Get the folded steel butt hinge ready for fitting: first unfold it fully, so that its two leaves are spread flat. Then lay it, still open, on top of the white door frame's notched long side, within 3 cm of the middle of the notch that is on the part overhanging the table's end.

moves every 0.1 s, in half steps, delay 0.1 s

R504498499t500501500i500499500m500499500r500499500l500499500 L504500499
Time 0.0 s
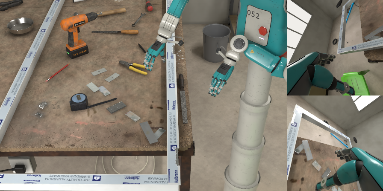C539 R503711556500600500426500433063t510492581i514569582m503570583r492570580l481569568e543654609 L554709514500600500574500567063t510508581i514431582m503430583r492430580l481431568e614686502

R497496503498508501500t500505501i500495501m500495500r500495500l500497502 L506496490499500502500
R487494506498520501500t500507501i500494501 L509492479497498505500
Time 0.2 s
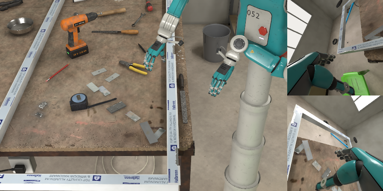C539 R503711556500600500425500434063t510493582i514568582m503569583r492569580l482568568e543654609 L554709514500600500574500567063t510508581i514431582m503430583r492430580l481431568e614686502

R474492510496534501500i500495500m500495500r500495500 L512490461495496505500
R460490511493548504500t500506501i500498500m500499500r500496500l500496502 L516486446494494508500
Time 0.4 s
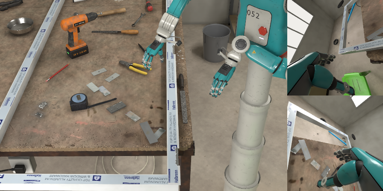C539 R500710557500600498417499444055t510499582i514563583m503565583r492565580l481566569e544656608 L555708509498600498573503568063t510508581i514431582m503430583r492430580l481431568e616686499

R452488514493556504500t501522499i500489501m500494500 L517482437493492510500
R451488516492558502500t500509500i500495500m500497500 L517482435491492513500
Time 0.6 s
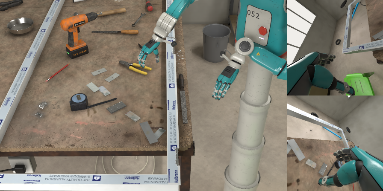C539 R494709558498600496407496462046t510506583i514560583m503563583r492562580l481563570e546661606 L556706503494600495571508570063t510508581i514431582m503430583r492430580l481431568e619685496

R451488516492558502500t501521497i500488500m500492500 L517484435491494513500
R451488516493558504500t500487499i500506499m500501500 L517484435491494511500
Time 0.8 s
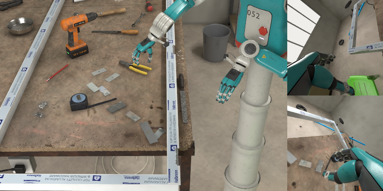C539 R490709560497600494403495478036t510513583i514556583m503561583r492562580l481563571e546663604 L557705497490599493570512571063t510508581i514431582m503430583r492430580l481431568e621685494

R451486516493558504500 L517482435491492511500
R451486516493558504500 L517482435491492511500e526480461
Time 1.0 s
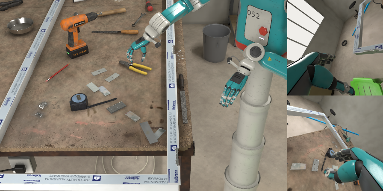C539 R484707561494600492400494500037t510511583i514557583m503559583r492562580l481562571e545667601 L558703490487599489567517572063t510508581i514431582m503430583r492430580l481431568e625683490

R451488516493558504500 L517482437491494511500e528476461
R452488516493556504500 L517484437491494511500e528476465
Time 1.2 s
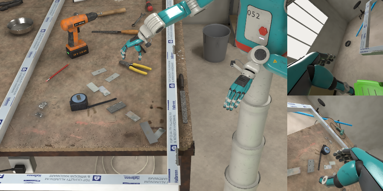C539 R477706563490599491404493527051t510501582i514562583m503562583r492562580l481562571e542671594 L560700481482597485564523573063t510508581i514431582m503430583r492430580l481431568e629680484

R452488516493556504500 L519484436493492510500
R451486516493558504500 L519482434493492510500
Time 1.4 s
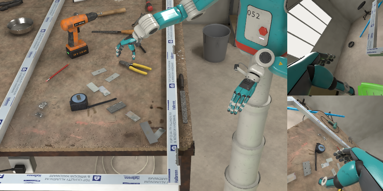C539 R471705565487599490411493546052t510500582i514562583m503562583r492562580l481562571e539672588 L562699474479596481561528574063t510508581i514431582m503430583r492430580l481431568e632677481

R451486516492558502500 L514486448493494510500
R452488516492558502500 L511490466
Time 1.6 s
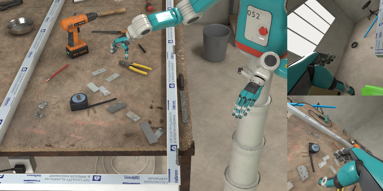C539 R467704566485598490420494560052t510500582i514562583m503562583r492562580l481562571e536672585 L563697469477595479559531575063t510508581i514431582m503430583r492430580l481431568e634676479

R462488513495548504500 L508494483497498503500
R476492509497530503500 L505498495
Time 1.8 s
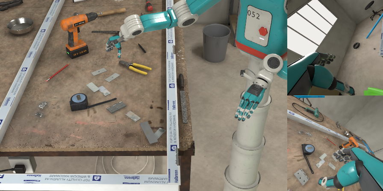C539 R461703568482598491437495578052t510500582i514562583m503562583r492562580l481562571e530669576 L563697466475594477557533575063t510508581i514431582m503430583r492430580l481431568e636674478

R489496505498516501500
hold
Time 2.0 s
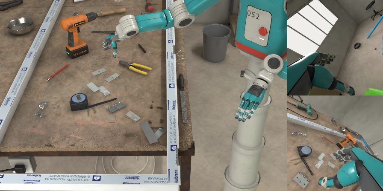C539 R459702568481598492442496581052t510500582i514562583m503562583r492562580l481562571e529668574 L563697465475594477557534575063t510508581i514431582m503430583r492430580l481431568e636674478

R504496501
hold
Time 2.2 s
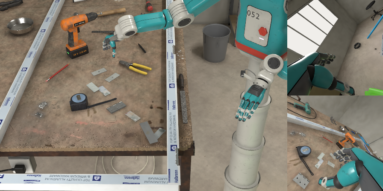C539 R459702568481598492443496582052t510500582i514562583m503562583r492562580l481562571e528668573 L563697466475594477557534575063t510508581i514431582m503430583r492430580l481431568e636674478

hold
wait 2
R506496500 L504498501
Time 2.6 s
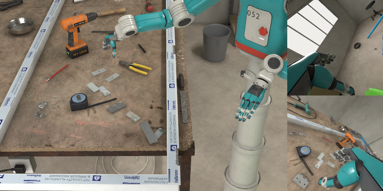C539 R459702568481598492443496582052t510500582i514562583m503562583r492562580l481562571e528668573 L563697466475594477557534575063t510508581i514431582m503430583r492430580l481431568e636674478

R508496500
hold
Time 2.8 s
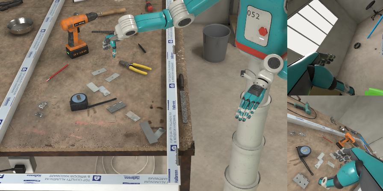C539 R459702568481598492443496582052t510500582i514562583m503562583r492562580l481562571e528668573 L563697466475594477557534575063t510508581i514431582m503430583r492430580l481431568e636674478

L504500501
R504498501
hold
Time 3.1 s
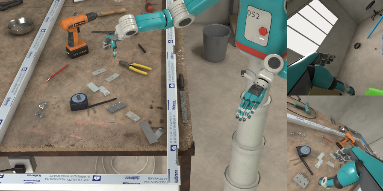C539 R459702568481598492443496582052t510500582i514562583m503562583r492562580l481562571e528668573 L564697466475594477557534575063t510508581i514431582m503430583r492430580l481431568e636674478

R504504501 L504504499
R504512501e499514496 L504514499e499522511
R504522501e501528496 L504524501e499540519
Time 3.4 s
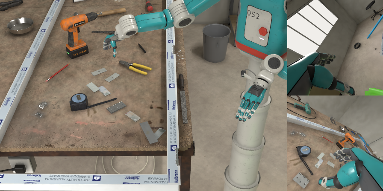C539 R459703568481598492443496582052t510500582i514562583m503562583r492562580l481562571e528669573 L564697466475594477557534575063t510508581i514431582m503430583r492430580l481431568e637675479

R504532501e500540494 L502532501e499552519
R502540501e501544489 L502540501e499554517
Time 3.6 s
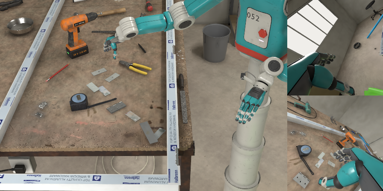C539 R459706568481598492443496582052t510500582i514562583m503562583r492562580l481562571e528673573 L564701466475594477557534575063t510508581i514431582m503430583r492430580l481431568e637681481

R502548499e501548489 L502550499e499556519
R504554499e501548489 L502556499e500556521
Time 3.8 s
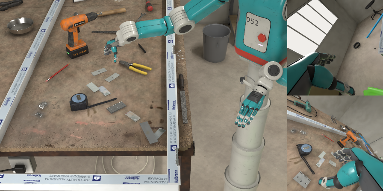C539 R459709569481598492443496582052t510500582i514562583m503562583r492562580l481562571e528676572 L564704466475594477557534575063t510508581i514431582m503430583r492430580l481431568e637684482

R504548501e502546491 L504550501e499552517
R504540501e500544494 L504542501e499548511
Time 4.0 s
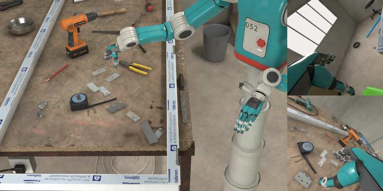C539 R459717568481598492443496582052t510500582i514562583m503562583r492562580l481562571e529684571 L563712466475594477557534575063t510508581i514431582m503430583r492430580l481431568e637693485

R504538501e500544494 L504540499e496548509
R504540501e500544494 L502542499e496548509
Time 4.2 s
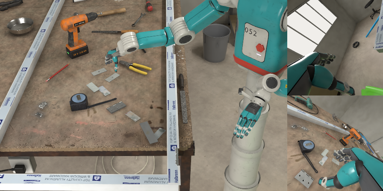C539 R459720569481598492443496582052t510500582i514562583m503562583r492562580l481562571e529686571 L564715466475594477557534575063t510508581i514431582m503430583r492430580l481431568e637695485

R504538499e499542496 L502540501e496548509
R504540499e499542496 L504540501e496548509
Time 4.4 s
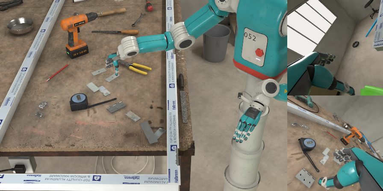C539 R459726569481598492443496582052t510500582i514562583m503562583r492562580l481562571e529693571 L564721466475594477557534575063t510508581i514431582m503430583r492430580l481431568e637703487

R502542501e500544494 L504542501e496548509
R502540501e500544494 L502542499e496548507
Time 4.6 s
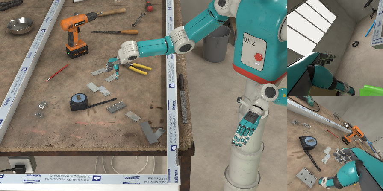C539 R459729568481598492443496582052t510500582i514562583m503562583r492562580l481562571e529696571 L564724466475594477557534575063t510508581i514431582m503430583r492430580l481431568e637705488

R504540499e500544494 L502542499e496548509
R504540499e500544494 L504542501e496548509
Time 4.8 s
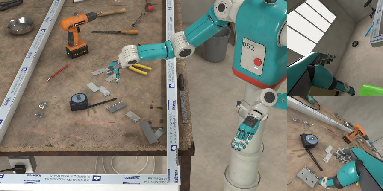C539 R459734569481598492443496582052t510500582i514562583m503562583r492562580l481562571e529700570 L564729466475594477557534575063t510508581i514431582m503430583r492430580l481431568e637710489

R504540501e501544496 L504542501e496548509
R504540501e499544496 L502540499e496548509
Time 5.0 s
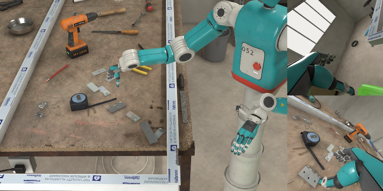C539 R459740568481598492443496582052t510500582i514562583m503562583r492562580l481562571e529708570 L564734466475594477557534575063t510508581i514431582m503430583r492430580l481431568e637718490

R504542501e500544494 L502542501e495548512
R502540499e500544494 L502542501e497548511
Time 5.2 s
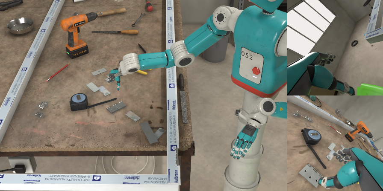C539 R459744569481598492443496582052t510500582i514562583m503562583r492562580l481562571e529713569 L564739466475594477557534575063t510508581i514431582m503430583r492430580l481431568e636723492

R502538499e498544494 L504540499e494548510
R504540499e500546494 L504542499e495548512
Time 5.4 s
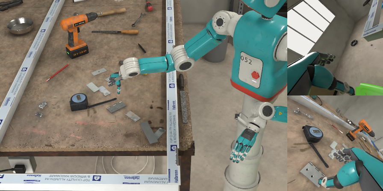C539 R459749569481598492443496582052t510500582i514562583m503562583r492562580l481562571e529717569 L564744466475594477557534575063t510508581i514431582m503430583r492430580l481431568e636728493

R504540501e500546492 L502542501e494548514
R504536501e500544494 L502536501e492548515
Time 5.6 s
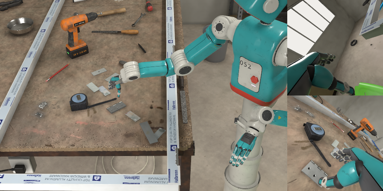C539 R459753568481598492443496582052t510500582i514562583m503562583r492562580l481562571e530723568 L564748466475594477557534575063t510508581i514431582m503430583r492430580l481431568e636734495

R502526499e498542494 L502528499e491548511
R502516499e500530492 L504518499e491536513
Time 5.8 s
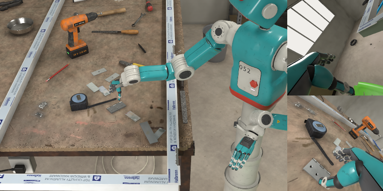C539 R459757569481598492443496582052t510500582i514562583m503562583r492562580l481562571e529727568 L564752466475594477557534575063t510508581i514431582m503430583r492430580l481431568e635739496

Re500514492 Le493518512
hold
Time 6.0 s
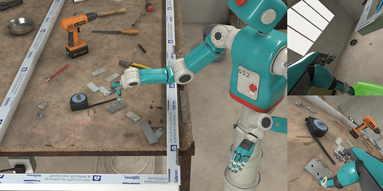C539 R459759568481598492443496582052t510500582i514562583m503562583r492562580l481562571e529729567 L564753466475594477557534575063t510508581i514431582m503430583r492430580l481431568e634741498

L502502501
R504500501
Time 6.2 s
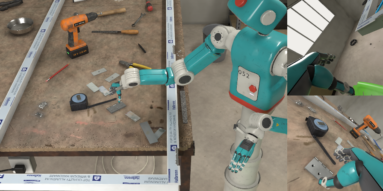C539 R459759568481598492443496582052t510500582i514562583m503562583r492562580l481562571e529729567 L564753466475594477557534575063t510508581i514431582m503430583r492430580l481431568e634741498

hold
R504502501
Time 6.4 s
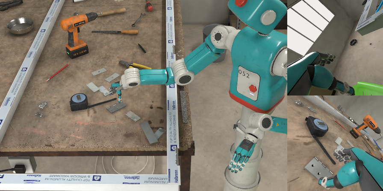C539 R459759568481598492443496582052t510500582i514562583m503562583r492562580l481562571e530729567 L564753466475594477557534575063t510508581i514431582m503430583r492430580l481431568e634741498

R502518501503500495500
R499538502507502490500
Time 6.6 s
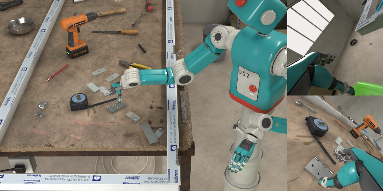C539 R459759569481598492443496582052t510500582i514562583m503562583r492562580l481562571e529729567 L564753466475594477557534575063t510508581i514431582m503430583r492430580l481431568e634741498

R499548502509502489500
R500548500506500492500
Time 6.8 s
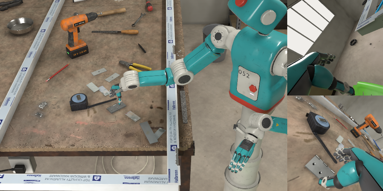C539 R459764569486599495443496582052t510500582i514562583m503562583r492562580l481562571e527727565 L564753466475594477557534575063t510508581i514431582m503430583r492430580l481431568e634741498

R504536499
R504522501
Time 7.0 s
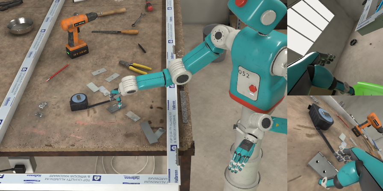C539 R458770569488599497443496582052t510500582i514562583m503562583r492562580l481562571e526725563 L564754466475594477557534575063t510508581i514431582m503430583r492430580l481431568e634741498

R506510500
hold
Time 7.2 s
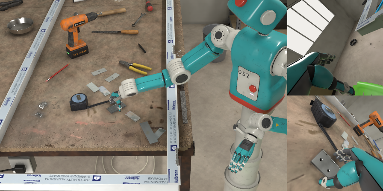C539 R458772569488599497443496582052t510500582i514562583m503562583r492562580l481562571e525725563 L564753466475594477557534575063t510508581i514431582m503430583r492430580l481431568e634741498

hold
Rt499500500
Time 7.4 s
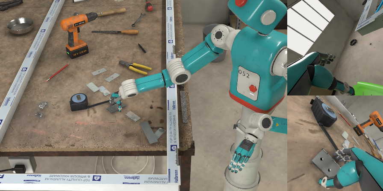C539 R459772569488599497443496582052t511500582i514562583m503562583r492562580l481562571e525725563 L564754466475594477557534575063t510508581i514431582m503430583r492430580l481431568e634741498

Rt499507500i500495500m500495500r500495500l501496501
Rt499513500i500488500m500488500r500488500l501488501
Ri500488500m500488500r500488500l500493501
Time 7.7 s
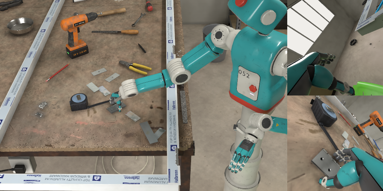C539 R459772569488599497443496582043t510503582i514556583m503556583r492557580l482557572e525725563 L564754466475594477557534575063t510508581i514431582m503430583r492430580l481431568e634741498

Rt500507500i500498500m500499500r500495500l500496500
Rt500507500i500501500
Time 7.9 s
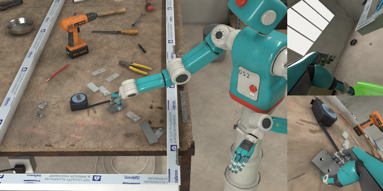C539 R459772569488599497443496582037t510507582i514553583m503554583r492551580l482553572e525725563 L564754466475594477557534575063t510508581i514431582m503430583r492430580l481431568e634741498

Rt501510499i500498499m500499499r500499500l500498500
Rr500498500l500497500
Ri500496500
Rt500508499m500497500r500498500l500498500
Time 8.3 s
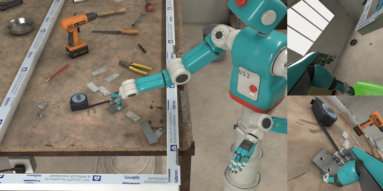C539 R459772569488599497443496582035t510509582i514553582m503554583r492549580l482550572e525725563 L564754466475594477557534575063t510508581i514431582m503430583r492430580l481431568e634741498

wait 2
R513500511502498499500
R529500521502494499500
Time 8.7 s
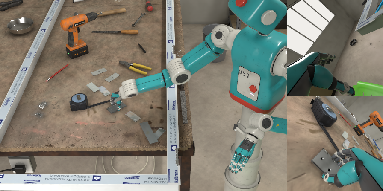C539 R459772569488599497443496582035t510509582i514553583m503554583r492548580l482549572e526726564 L564754466475594477557534575063t510508581i514431582m503430583r492430580l481431568e634741498

R546502531502486499500
R557502540501478498500
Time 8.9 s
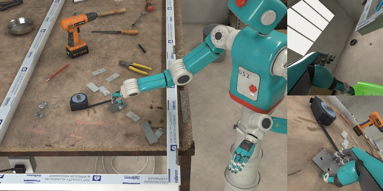C539 R462772571489599497440495580034t511509582i514553583m503554583r492548580l482549572e532731568 L564754466475594477557534575063t510508581i514431582m503430583r492430580l481431568e634741498

R561502541501472498500
R558502538501466498500
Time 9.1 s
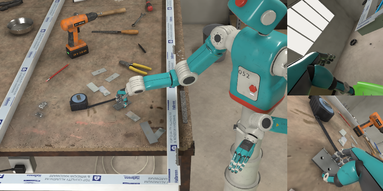C539 R468772576490599497433495574034t511509582i514553583m503554583r492548580l482549572e539735575 L564754466475594477557534575063t510508581i514431582m503430583r492430580l481431568e634741498

R554502537501464498500
R552502535502462499500
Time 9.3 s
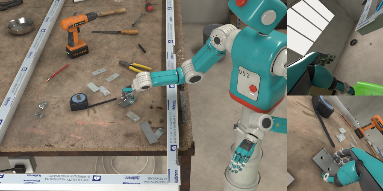C539 R474772579491599496424496565034t511509582i514553583m503554583r492548580l482549572e545737581 L564754466475594477557534575063t510508581i514431582m503430583r492430580l481431568e634741498

R549502534502462499500
R544502531501464498500t498507499i500495499
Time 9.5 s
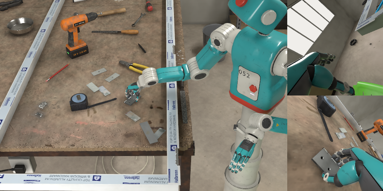C539 R479772583491600496416495554034t511510582i514553583m503554583r492548580l482549572e551736588 L564754466475594477557534575063t510508581i514431582m503430583r492430580l481431568e634741498

R528500519497478488500
R512498507492492479500
